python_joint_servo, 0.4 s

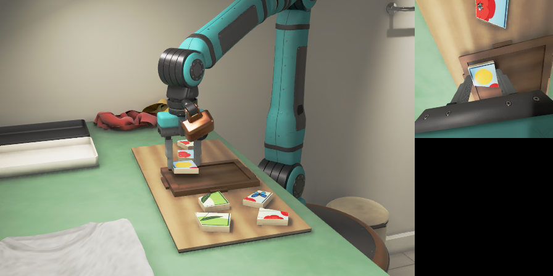R joints -58 -10 121 0 68 -54, 310 403 50, 0 0 -100, -93 -37 0, 53. Camera 146 1482 459, 9 -95 -31, -100 -10 -1
arm.servo_j([-1.019, -0.170, 2.117, -0.003, 1.190, -0.934])
arm.gripper.move(0.053)

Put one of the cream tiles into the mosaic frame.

arm.servo_j([-1.016, -0.165, 2.131, -0.004, 1.171, -0.937])
arm.gripper.move(0.048)
